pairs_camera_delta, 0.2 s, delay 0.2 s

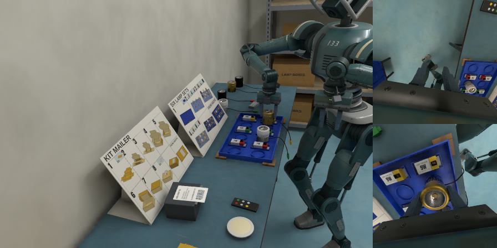R 423 -49 1545, 10 88 47, 88 14 -45, 58. L 505 3 1057, 10 88 47, -85 -17 50, 39. Base. Camera 1605, -10 -88 -47

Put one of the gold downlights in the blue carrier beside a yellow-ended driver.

R: position x=-1 y=+2 z=+1 rotation rx=+0.0 ry=+0.0 rz=+0.0 grip=-5 | L: position x=+0 y=+0 z=+0 | base forward=+0 left=+0 turn_left=+0.0
